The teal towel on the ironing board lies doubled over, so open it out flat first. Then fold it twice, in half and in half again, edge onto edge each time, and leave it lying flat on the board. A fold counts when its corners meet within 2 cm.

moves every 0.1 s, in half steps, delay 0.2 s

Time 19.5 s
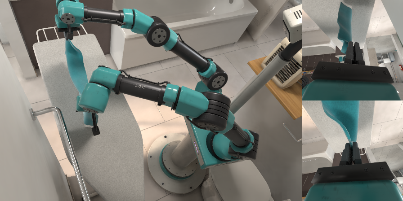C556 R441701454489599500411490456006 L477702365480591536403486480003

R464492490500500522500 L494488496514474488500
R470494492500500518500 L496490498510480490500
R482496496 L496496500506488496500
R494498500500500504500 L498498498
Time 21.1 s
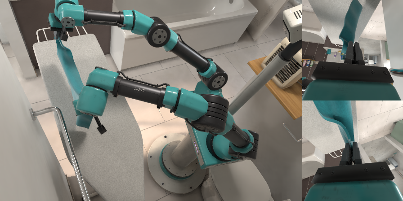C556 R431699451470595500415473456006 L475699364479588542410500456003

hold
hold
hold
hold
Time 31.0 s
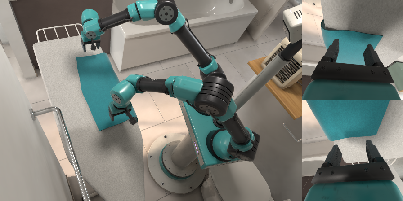C556 R462749489500600500410500456068 L510749384500600500410500456068

hold
hold
R490510492 L480510496
R482524484 L460520490
R478542478 L446536486
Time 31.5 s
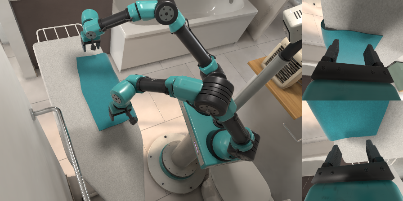C556 R462749489500600500410500456068 L510749384500600500410500456068

R478552480 L446546486
R482558484 L460554490
R490552492 L480550494
R498542498 L494540498
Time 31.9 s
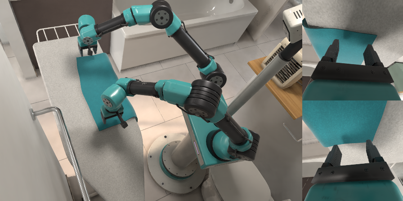C556 R458757485500600500410500456068 L500756382500600500410500456068

R500532500 L498530500
R500516500 L500518500
hold
hold
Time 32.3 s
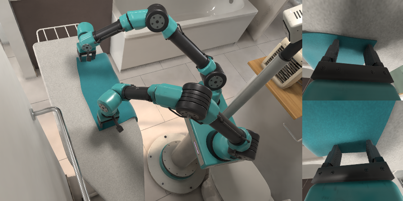C556 R456767484500600500410500456068 L497765381500600500410500456068

hold
hold
R496504498 L496506498
R476502488500500504500 L482504490
R450500478500500510500 L464504480
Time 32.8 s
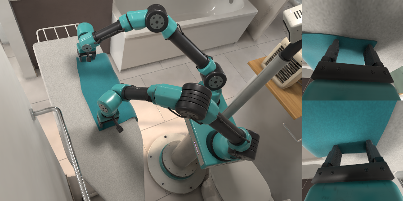C556 R456767484500600500410500456068 L497765381500600500410500456068

R434500470500500512500 L450504472
R424498466500500514500 L444504470
R420496464500500516500 L442504470
R418494462502500516500 L440504468
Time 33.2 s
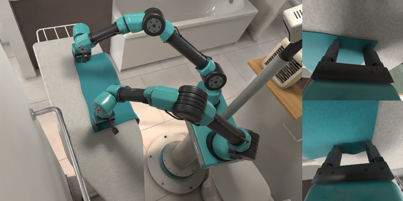C556 R448767480495600500410496456068 L490765378500600500410500456068

R420492464502500516500 L440502468
R422492464500500518500 L442504468
R430490470500500516500 L448502470
R442492474500500512500 L456502476
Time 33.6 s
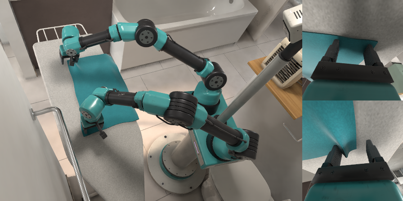C556 R431765472485599501411487456068 L478765371500600500410500456068

R464496484 L472504484
R488500494
hold
hold
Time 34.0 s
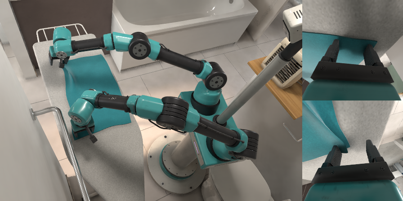C556 R419764467477597501413480456068 L469765367500600500410500456068

hold
R502474502 L502478500
R508450506 L508452504
R528438518500500494500 L530436514
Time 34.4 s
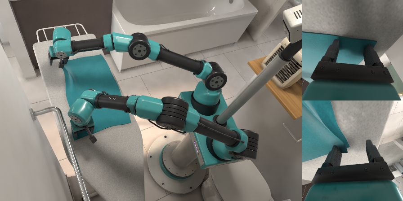C556 R419764467476597501413479456068 L469765367500600500410500456068

R550446534500500486500 L552436524
R566454550500500480500 L570446530
R572474556498500474500 L576468534
R566486552498500476500 L572482530
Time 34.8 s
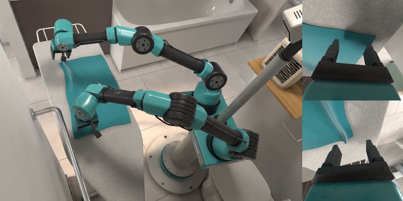C556 R425752471481598501412483456068 L475753369500600500410500456068

R554494544500500480500 L558490526498502498500
R530498524500500488500 L532498514
L512500506500500500500
R500502500500500498500
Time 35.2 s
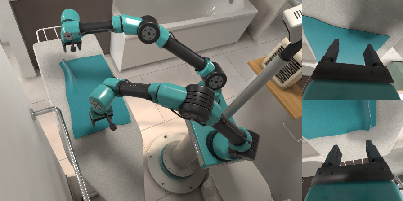C556 R438748482497600500410497456068 L490748376500600499410499456068

R500502500
hold
hold
R488500486496500508460
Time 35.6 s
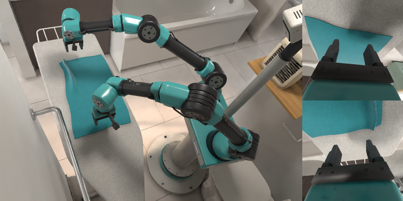C556 R440748483499600500410499456068 L492748376500600499410499456068

R476500472492500516460
R466502462490500522460
R460504456488500526460
R456508450486500530460
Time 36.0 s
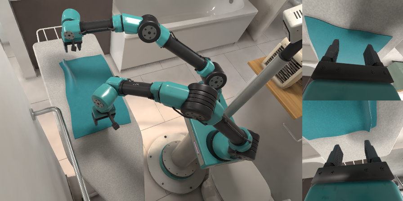C556 R437748480494600497410493456056 L492748376500600499410499456068

R456514450486500530463
R456534456488500524500
R460554464490500518500
R474562478
